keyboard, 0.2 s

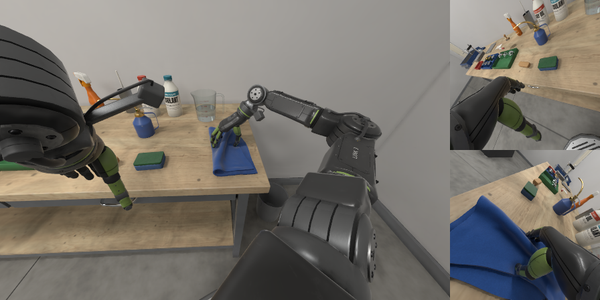R 15 377 506, 1 100 1, -100 1 -7, 75, tips 16 21 125, 22 110 123, 4 111 124, -13 112 120, -28 76 109. L -211 229 181, 0 100 0, 73 0 -68, 96, tips 15 12 123, 21 -106 124, 4 -106 125, -13 -107 122, -28 -104 102. Head -47 39. Camera 395, 0 63 78, 100 0 0

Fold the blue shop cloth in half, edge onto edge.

R> a1 w1 z21 thumb 1 -8 0 L> a1
